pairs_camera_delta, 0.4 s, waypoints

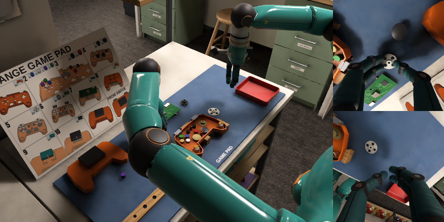R 225 -100 1050, 1 75 66, 7 -66 75, 3, tips 0 -11 146, 12 9 147, -12 9 147. L -51 72 965, 0 75 66, -100 -3 4, 19, tips 0 19 145, 12 -17 147, -12 -18 147. Base. Camera 720, 0 -75 -66

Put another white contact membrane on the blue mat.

R: position x=+0 y=+1 z=+0 rotation rx=+0.0 ry=+0.3 rz=+0.2 grip=-1 thumb thumb_x=+0 thumb_y=+0 thumb_z=+0 index index_x=+0 index_y=+0 index_z=+0 middle middle_x=+0 middle_y=+0 middle_z=+0 | L: position x=+0 y=+1 z=+1 rotation rx=+0.1 ry=+0.3 rz=+0.4 grip=-15 thumb thumb_x=+0 thumb_y=-4 thumb_z=-1 index index_x=+0 index_y=+3 index_z=-1 middle middle_x=+0 middle_y=+2 middle_z=+0 | base forward=+0 left=+0 turn_left=+0.0
